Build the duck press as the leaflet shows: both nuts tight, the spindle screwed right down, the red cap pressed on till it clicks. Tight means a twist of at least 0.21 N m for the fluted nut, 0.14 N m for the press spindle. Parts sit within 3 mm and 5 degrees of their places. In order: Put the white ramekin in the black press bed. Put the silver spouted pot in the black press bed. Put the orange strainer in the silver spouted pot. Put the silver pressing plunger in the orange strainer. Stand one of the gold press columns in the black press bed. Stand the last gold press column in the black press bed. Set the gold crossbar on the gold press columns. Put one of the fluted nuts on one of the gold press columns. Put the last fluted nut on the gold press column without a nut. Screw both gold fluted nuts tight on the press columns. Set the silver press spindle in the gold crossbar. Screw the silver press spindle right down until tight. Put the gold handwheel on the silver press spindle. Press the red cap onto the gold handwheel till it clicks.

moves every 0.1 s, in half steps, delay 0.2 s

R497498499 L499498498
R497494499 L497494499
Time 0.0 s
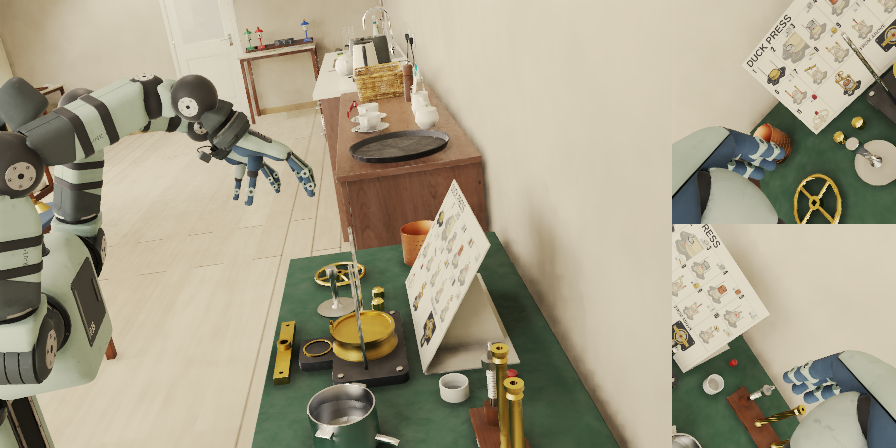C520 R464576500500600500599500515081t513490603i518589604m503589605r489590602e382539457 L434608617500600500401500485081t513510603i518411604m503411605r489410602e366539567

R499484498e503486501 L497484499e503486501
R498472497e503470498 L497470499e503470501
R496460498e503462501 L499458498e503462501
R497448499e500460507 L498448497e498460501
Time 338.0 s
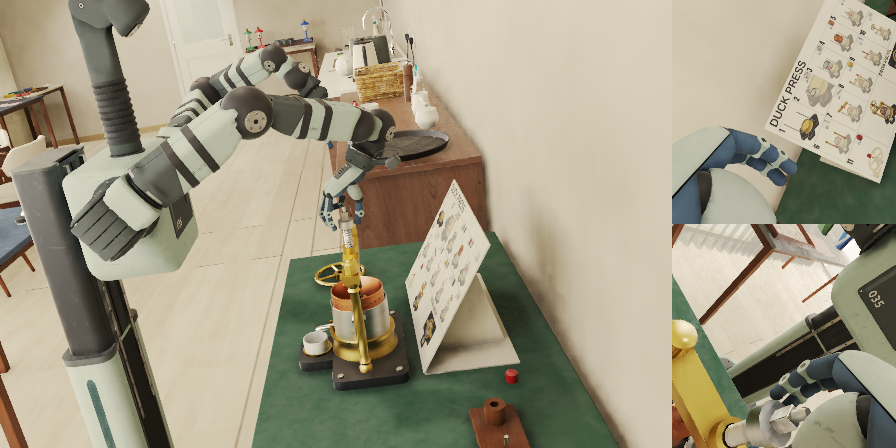C520 R486612557499600500403499475036t512515604i520563606m505563605r491534555e453545524 L487594649500600500410500543044t513489605i520433605m506432605r492466556e403555679

Rt500504500i500494500m500495500
Rt500499500i500494500m500495500
Ri500499500m500495500
R499500498502524499500t501508499i499495499m500497499
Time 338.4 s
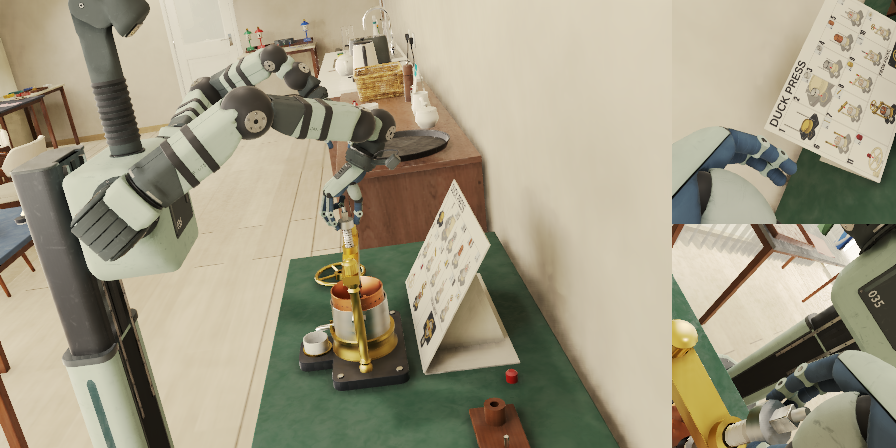C520 R486612557499600500403499475028t512517605i520558606m505558605r491534555e453545524 L487594649500600500410500543044t513489605i520433605m506432605r492466556e403555679

R499500498502568499500t502522495i499490497m500493497r500500498
R499500496500598500500t503532488i498483494m500488494
R498500497500604500500t503530489r500500497
R496500498500606500500t505530488i497483494m499487494
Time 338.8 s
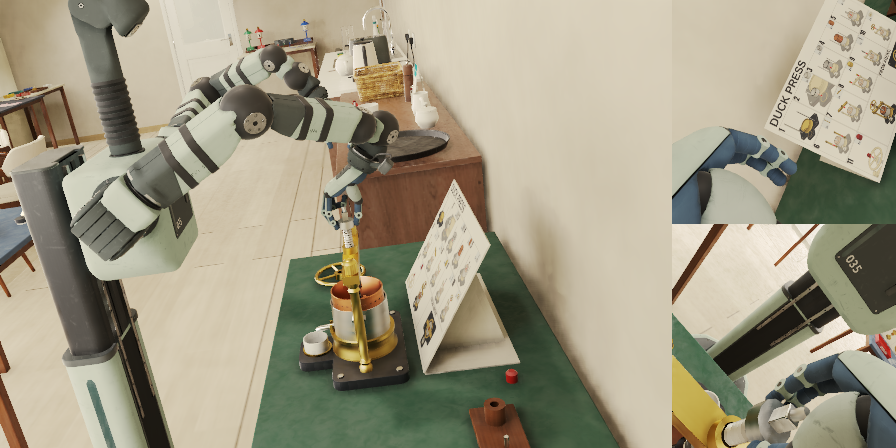C520 R487613557500600500402500519024t511520604i521557606m505556605r491534554e454543514 L487594649500600500410500543044t513489605i520433605m506432605r492466556e403555679

R496498498500608500500t507531488m499486494r500500498
R496498498500608500500i497483494r500500498
R496500498500608500500t507531487r500500498e473484412
R495500496500606500500
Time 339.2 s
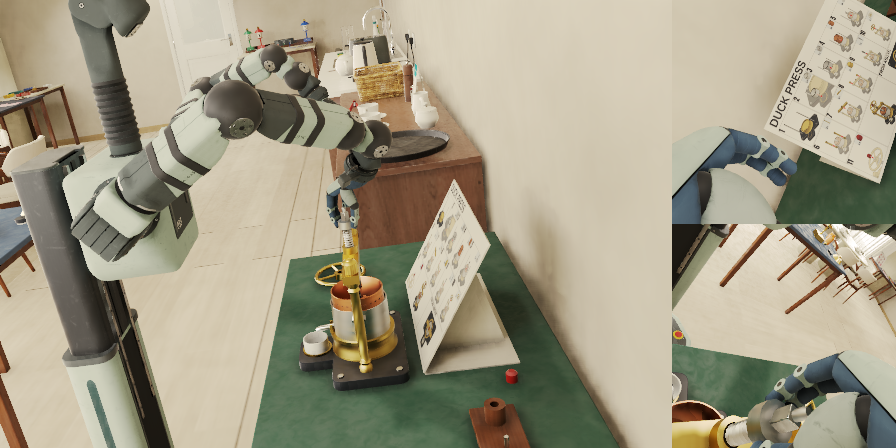C520 R487613557500600500447500585024t510520604i520557606m505556605r491534551e451537493 L487594649500600500410500543044t513489605i520433605m506432605r492466556e403555679

R493500497500606500500r500501498
R493500497500608500500
R493500497500608500500
R493500500499606498500t509531488r500501498e480466528
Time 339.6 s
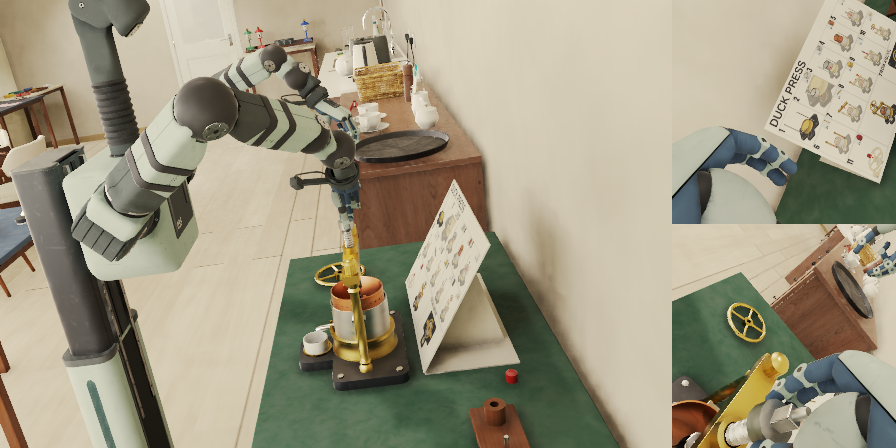C520 R487613556500600500527500596024t510520604i520557606m505556605r491535549e444533481 L487594649500600500410500543044t513489605i520433605m506432605r492466556e403555679

R493500500499606498500
R496498498502584499500t513531488i497483494m499484493
R496498498500540500500
R496498498500512500500t517530488m499483493
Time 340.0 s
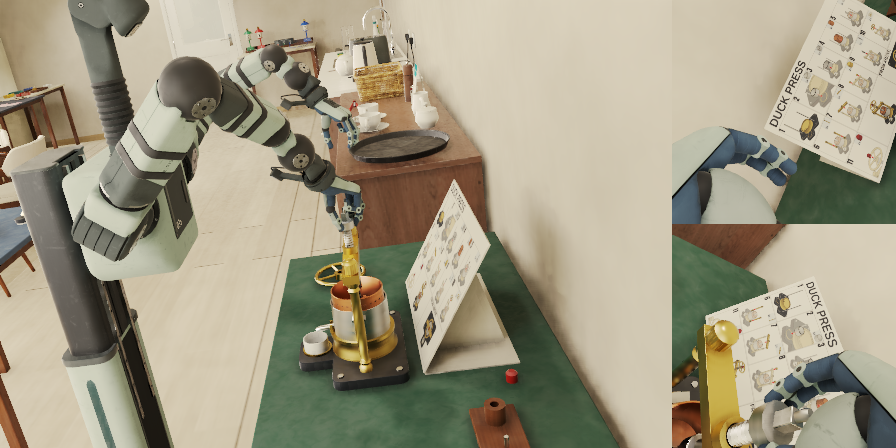C520 R487613557500600501584500554022t504522603i521555605m505558605r491536547e440526490 L487594649500600500410500543044t513489605i520433605m506432605r492466556e403555679

Rt519530488
Rt520530488
R496498498497526499500
R496500498498566501500t521531487i495483494
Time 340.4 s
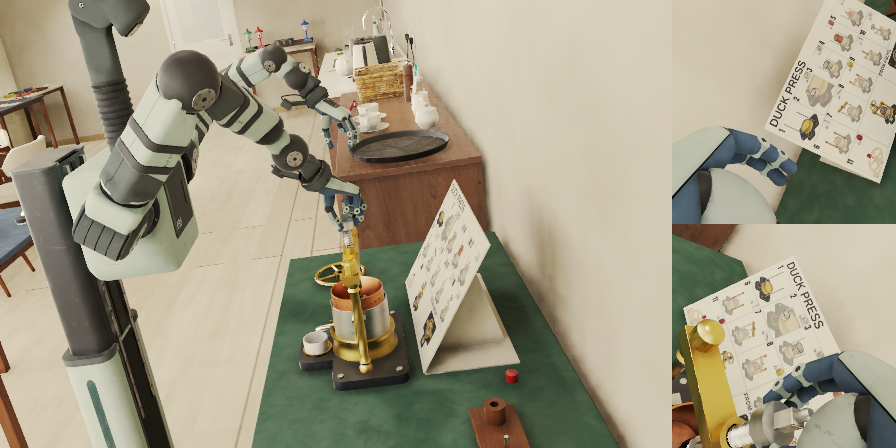C520 R487613557500600501587499550022t504522603i522555605m505557605r491536547e440525491 L487594649500600500410500543044t513489605i520433605m506432605r492466556e403555679

R496500498498570501500
R492498503500538500500t522530486i495481492m499485493
hold
Ri497479491m500490495
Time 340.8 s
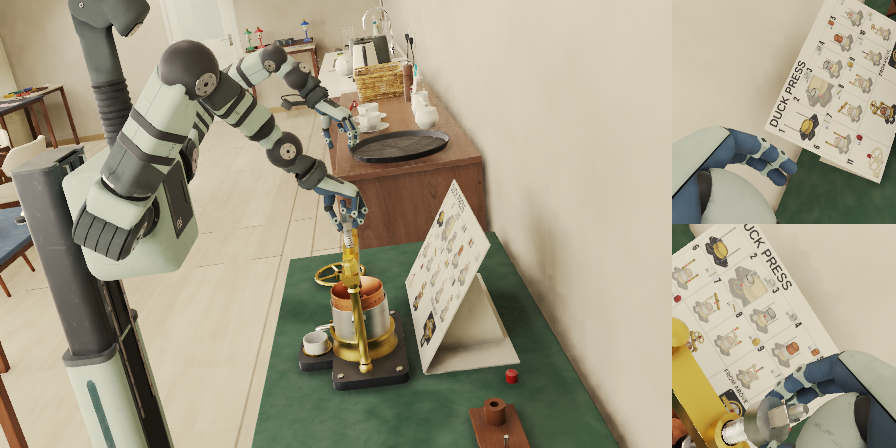C520 R487613555501600500599499513018t506524603i520557606m505552604r491536547e437522504 L487594649500600500410500543044t513489605i520433605m506432605r492466556e403555679

hold
Rt511514496i498488497m500496498
Rt499500500i500499500m499500500
Rt499499500i501500500m500501500
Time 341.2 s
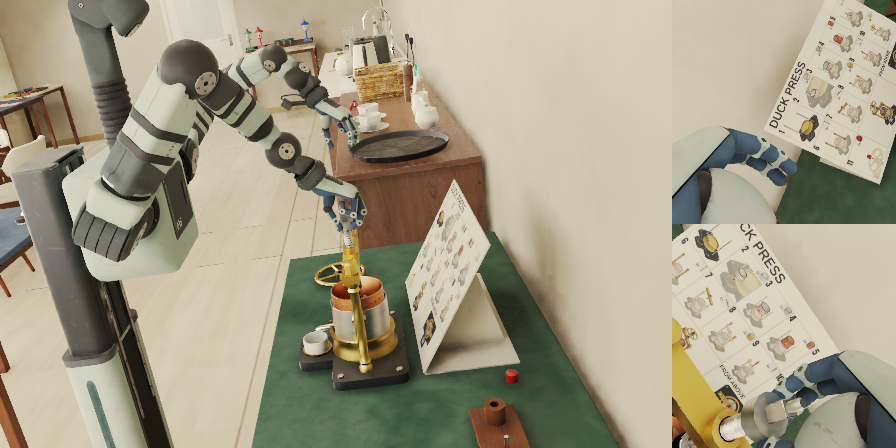C520 R487613554501600500599499512017t508525603i519558605m505551603r491536547e437522504 L487594648500600500410500543044t513489605i520433605m506432605r492466556e403555679

Rt500499500i501500500m500501500
Rt502499500i500500499m500501500
Ri500501500
Rt503496500i500504500m501503500
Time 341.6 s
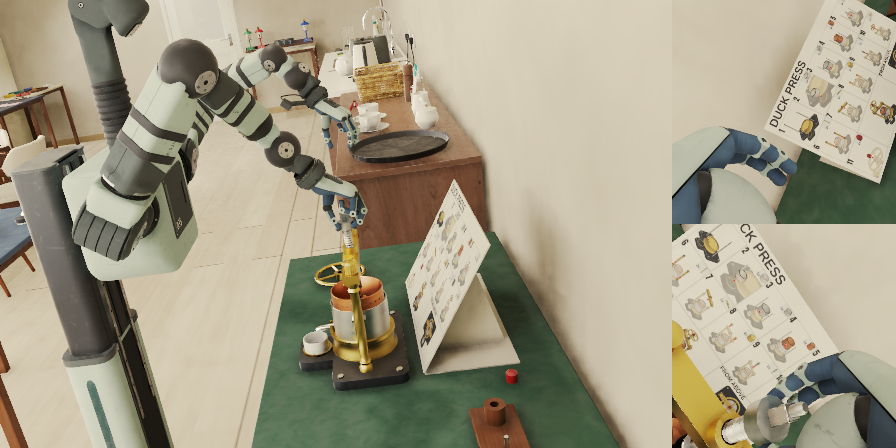C520 R487613556501600500599499512024t505521603i520560605m503555604r491536547e437522505 L487594649500600500410500543044t513489605i520433605m506432605r492466556e402555679

Rt505491501i500508500m501509500r500499504
Rt508487501i500509500m502513500r500498505
Rt505491501i500505500m502513500r500498506
Rt502496501m501506501r500499504
